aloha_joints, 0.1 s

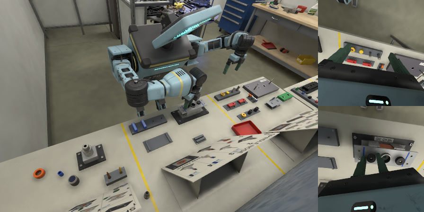R joints 132 11 -89 104 -78 90 -105, 407 25 93, 0 0 -100, -33 95 0, 30. L joints 130 98 -70 128 109 -113 35, 299 454 162, 0 -1 -100, -1 100 -1, 110. Torso joints 358. Base. Camera 844 -456 734, -57 37 -73, 46 88 8
[2.273, 1.712, -1.218, 2.234, 1.898, -1.979, 0.602, 1.00, 2.299, 0.185, -1.555, 1.819, -1.369, 1.575, -1.838, 0.27, 0.358, 0.000, 0.000, 0.000]

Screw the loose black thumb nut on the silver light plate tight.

[2.274, 1.713, -1.216, 2.234, 1.899, -1.981, 0.602, 1.00, 2.283, 0.182, -1.534, 1.822, -1.382, 1.595, -2.333, 0.28, 0.358, 0.000, 0.000, 0.000]
